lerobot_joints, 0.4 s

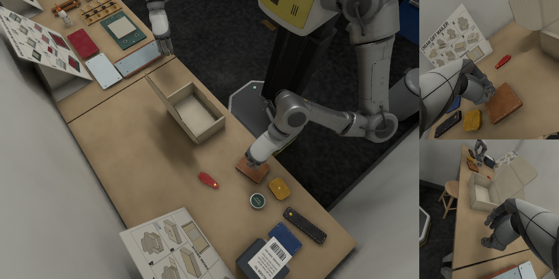R joints 21 78 -32 138 74 -53 1, 472 -269 943, 0 0 -100, 53 85 0, 31, tips 15 27 134, 25 74 136, 7 74 135, -11 74 131. L joints 8 44 -22 133 18 -88 49, 525 318 889, 3 1 -100, -99 -10 -3, 0, tips 18 -49 132, 23 -57 136, 6 -50 133, -12 -55 132. Torso joints 740. Base. Camera 774 445 1654, -21 -34 -91, -78 62 -5
{"right_j1.pos": 21.0, "right_j2.pos": 78.3, "right_j3.pos": -31.8, "right_j4.pos": 137.9, "right_j5.pos": 74.1, "right_j6.pos": -52.7, "right_j7.pos": 1.1, "right_grip.pos": 30, "right_thumb_x.pos": 14.7, "right_thumb_y.pos": 27.1, "right_thumb_z.pos": 134.5, "right_index_x.pos": 25.1, "right_index_y.pos": 74.2, "right_index_z.pos": 135.5, "right_middle_x.pos": 6.7, "right_middle_y.pos": 73.8, "right_middle_z.pos": 135.0, "right_ring_x.pos": -11.3, "right_ring_y.pos": 73.9, "right_ring_z.pos": 130.9, "left_j1.pos": 7.7, "left_j2.pos": 44.2, "left_j3.pos": -21.8, "left_j4.pos": 132.9, "left_j5.pos": 17.5, "left_j6.pos": -87.8, "left_j7.pos": 48.7, "left_grip.pos": 0, "left_thumb_x.pos": 18.5, "left_thumb_y.pos": -48.8, "left_thumb_z.pos": 131.6, "left_index_x.pos": 22.7, "left_index_y.pos": -56.8, "left_index_z.pos": 136.2, "left_middle_x.pos": 6.0, "left_middle_y.pos": -50.2, "left_middle_z.pos": 132.9, "left_ring_x.pos": -11.6, "left_ring_y.pos": -55.1, "left_ring_z.pos": 131.8, "t1.pos": 740.1, "forward.pos": 0.0, "left.pos": 0.0, "turn_left.pos": 0.0}

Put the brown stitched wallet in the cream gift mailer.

{"right_j1.pos": 21.0, "right_j2.pos": 78.3, "right_j3.pos": -31.8, "right_j4.pos": 137.9, "right_j5.pos": 74.1, "right_j6.pos": -52.7, "right_j7.pos": 1.1, "right_grip.pos": 30, "right_thumb_x.pos": 14.3, "right_thumb_y.pos": 27.3, "right_thumb_z.pos": 134.4, "right_index_x.pos": 25.1, "right_index_y.pos": 74.1, "right_index_z.pos": 135.5, "right_middle_x.pos": 6.8, "right_middle_y.pos": 73.8, "right_middle_z.pos": 134.9, "right_ring_x.pos": -11.3, "right_ring_y.pos": 74.0, "right_ring_z.pos": 130.9, "left_j1.pos": 6.4, "left_j2.pos": 41.6, "left_j3.pos": -22.5, "left_j4.pos": 129.5, "left_j5.pos": 12.6, "left_j6.pos": -88.4, "left_j7.pos": 52.8, "left_grip.pos": 0, "left_thumb_x.pos": 20.5, "left_thumb_y.pos": -71.5, "left_thumb_z.pos": 120.3, "left_index_x.pos": 21.0, "left_index_y.pos": -36.5, "left_index_z.pos": 127.2, "left_middle_x.pos": 5.6, "left_middle_y.pos": -46.5, "left_middle_z.pos": 130.3, "left_ring_x.pos": -11.5, "left_ring_y.pos": -55.2, "left_ring_z.pos": 131.8, "t1.pos": 740.2, "forward.pos": 0.0, "left.pos": 0.1, "turn_left.pos": 0.0}
